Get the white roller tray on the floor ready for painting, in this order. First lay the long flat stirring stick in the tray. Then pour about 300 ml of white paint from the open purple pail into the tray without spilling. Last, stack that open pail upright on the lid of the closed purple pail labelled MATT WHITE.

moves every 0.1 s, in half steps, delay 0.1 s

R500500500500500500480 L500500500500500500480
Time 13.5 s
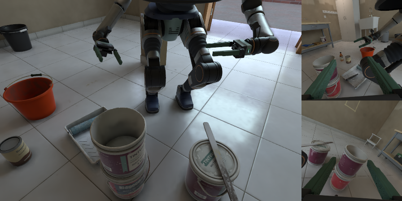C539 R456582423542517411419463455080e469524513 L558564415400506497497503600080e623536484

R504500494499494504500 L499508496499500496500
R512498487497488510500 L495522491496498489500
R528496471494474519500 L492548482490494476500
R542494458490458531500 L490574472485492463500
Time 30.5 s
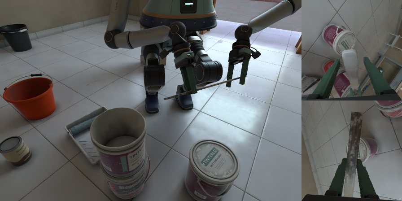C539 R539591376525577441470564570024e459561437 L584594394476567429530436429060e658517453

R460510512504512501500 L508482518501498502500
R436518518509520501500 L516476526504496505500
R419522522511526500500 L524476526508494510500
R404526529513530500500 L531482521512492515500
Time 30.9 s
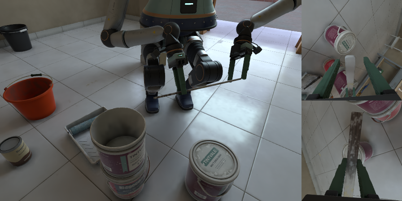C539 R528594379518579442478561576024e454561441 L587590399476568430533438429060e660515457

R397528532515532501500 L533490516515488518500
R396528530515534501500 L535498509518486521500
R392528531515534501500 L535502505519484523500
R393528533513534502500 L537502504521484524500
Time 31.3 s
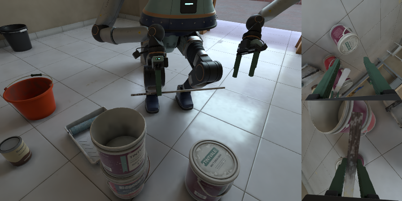C539 R505600386505586449498552586024e442558450 L594588402472572436548453426060e665508468

R399526531513534502500 L535504505521484524500
R395528532515534501500 L537502504521484524500
R397528534515532499500 L535502505521484523500
R398528535513534500500 L535502505521484523500
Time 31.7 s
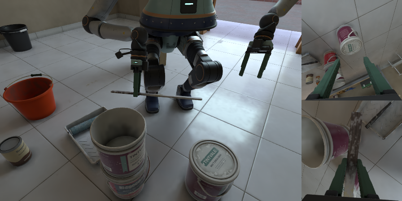C539 R482607393493591459520542588024e430551459 L602588402466576444564475427060e667503475

R404532542513530502500 L533502503518484521500
R413538547511526502500 L528502503515486520500e501492516
R420546555509524501500 L522502503514490516500e501496515
R431550562508520499500 L513500502510494511500e501500508
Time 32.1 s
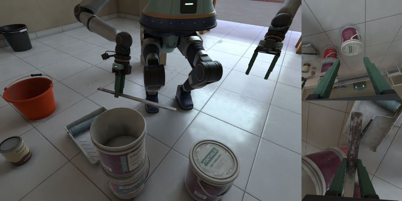C539 R461615402484594470539534585024e421542467 L609589403460576450574495433060e667500479

R436554567509518501500 L507500502506496506500
R437556568507516502500e490476539
R436556571506516500500
R438556570506516500500
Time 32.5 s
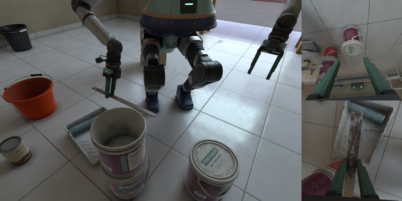C539 R447627417481596478551529581024e417535475 L611588403458577451576500435060e667500481

R438556566507516502500
R437556568506516500500
R438556570506518500500
R438556570506518500500
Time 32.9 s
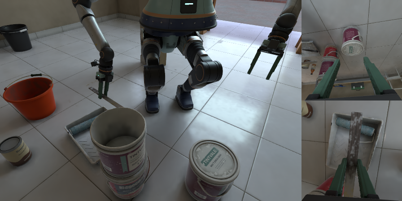C539 R433639433478596485561525576024e416532482 L611589403458577451576500435060e667500480

R439556568507516502500
R443560567507516502500
R451566555506512500500
R465576544504508499500
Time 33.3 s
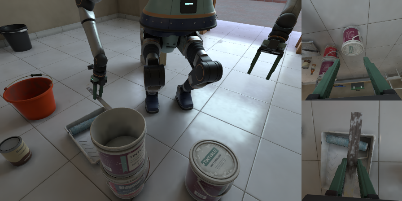C539 R420653447476597493569522569024e418533486 L611589403458577451576500435060e667500480

R477578531502506499500
R489576518
R497566510
R499542504
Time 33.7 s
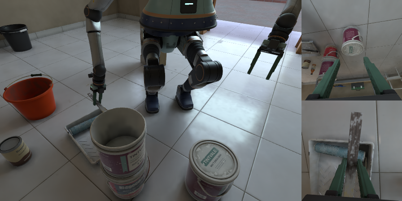C539 R416670453477597495572520567024e426545484 L611589403458577452576500435060e667500480

R499522504
R499508503
R500502500
hold
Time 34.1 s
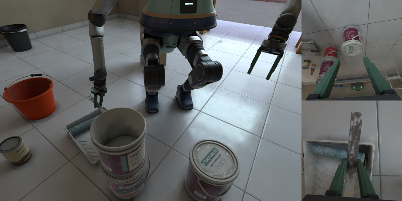C539 R416674454477597495571520567024e431549482 L611589403458577451576500435060e667500480

hold
R503506501
R505516502501502497500
R508530506502502495500
R509540507504500494500
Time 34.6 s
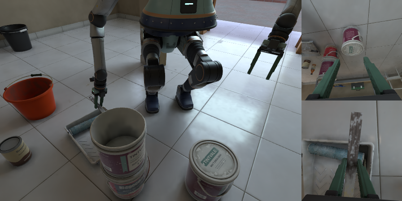C539 R416676454477597496572520567024e432551481 L611589403458577451576500435060e667500480

R511544509504500494500
R508542506504502494500
R506536506
R500526500
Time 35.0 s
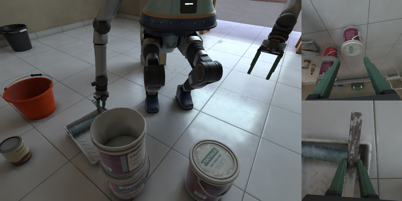C539 R419686456482598499573514567024e438558472 L611589403458577451576500435060e667500480

R499516498
R499508496500500500516
R500506500
hold
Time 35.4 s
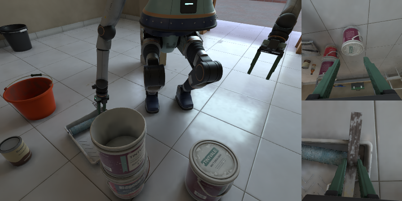C539 R419689456482598500573513567024e445561466 L611589403458577451576500435060e667500480

hold
hold
hold
R497488499
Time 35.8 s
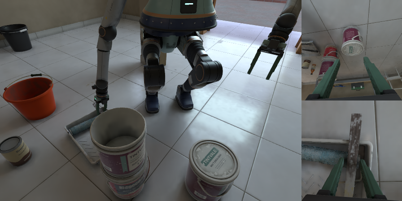C539 R419690455482598500573513567040e446562465 L611589403458577451576500435060e667500480

R492474494
R484454484
R481436477500498500520
R482426466499490503500
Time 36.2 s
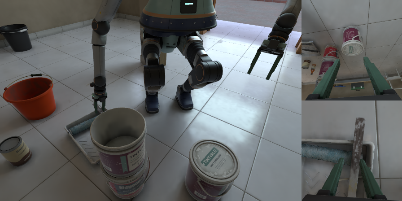C539 R417683453482598500573514567040e437557471 L611589403458577451576500435060e667500480

R488426460499484504500
R496434453500478506500
R502444451500470506500
R507450447499466509500
